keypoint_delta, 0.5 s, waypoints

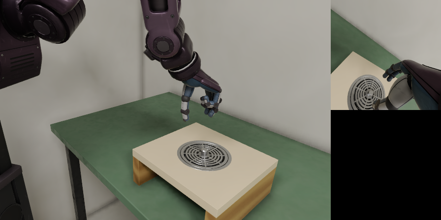R 81 228 511, 0 100 0, 87 0 49, 50, tips 12 8 105, 20 70 105, 5 71 105, -9 34 55, -18 33 50. Base. Camera 437, 1 40 92, 100 -3 0

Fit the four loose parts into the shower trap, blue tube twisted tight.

done
